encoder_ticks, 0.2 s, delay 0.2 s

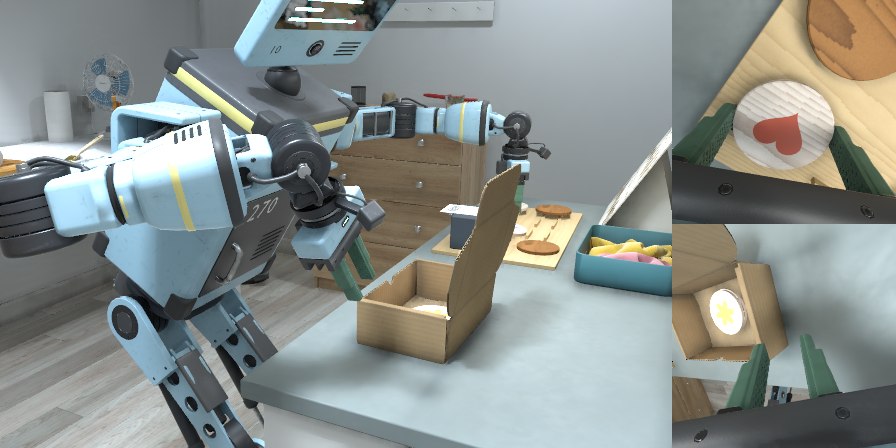R joints 115 83 -73 120 111 -75 42, 439 -329 135, 19 45 -87, -5 -88 -47, 30. L joints 108 83 -77 74 -91 89 -162, 445 652 31, 1 -1 -100, 45 -89 1, 89. Torso joints 360. Base. Camera 780 -1100 447, -42 87 -27, 90 44 1
3361,2997,1222,3409,3305,1189,2525,30,3272,2988,1170,2895,1010,3065,208,89,360,0,0,2048

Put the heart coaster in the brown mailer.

3361,2997,1222,3409,3305,1189,2525,30,3323,2982,1215,2905,986,3162,222,84,360,0,0,2048
